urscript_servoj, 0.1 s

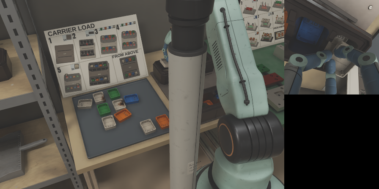R joints 13 39 76 11 60 -108, 571 -99 94, 0 14 -99, 1 99 14, 8, tips 0 -8 145, 13 6 147, -13 5 147. Torso joints 280. Base. Camera -282 371 744, 70 -26 -67, -37 -93 -2
servoj([0.2272, 0.6863, 1.3181, 0.1919, 1.0496, -1.8820])
rq_move(241)
set_thumb([0.000, -0.008, 0.145])
set_index([0.013, 0.006, 0.147])
set_middle([-0.013, 0.005, 0.147])
set_torso([0.280])
set_base([0.000, 0.000, 0.0000])

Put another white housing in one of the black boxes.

servoj([0.2262, 0.6895, 1.3244, 0.1916, 1.0371, -1.8823])
rq_move(255)
set_thumb([0.000, 0.003, 0.139])
set_index([-0.006, -0.003, 0.136])
set_middle([0.006, -0.004, 0.136])
